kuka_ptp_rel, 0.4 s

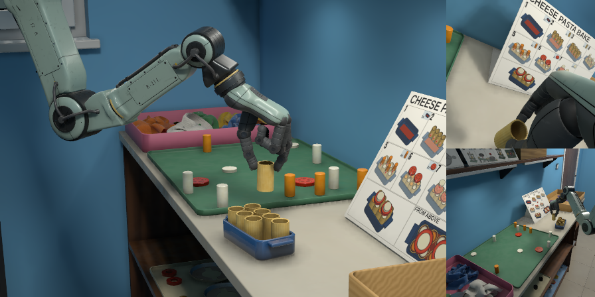R joints 69 14 109 9 -88 -13, 327 -491 144, -1 2 -100, 60 -80 -2, 15, tips 20 32 148, 20 79 150, 8 54 75, -13 52 67. Torso joints 755. Base. Camera -686 -1455 501, 66 71 -23, 73 -68 -2

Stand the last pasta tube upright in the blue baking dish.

PTP_REL {A1 7.68, A2 3.45, A3 -5.07, A4 1.53, A5 0.87, A6 -3.47}
GRIP(1.0)
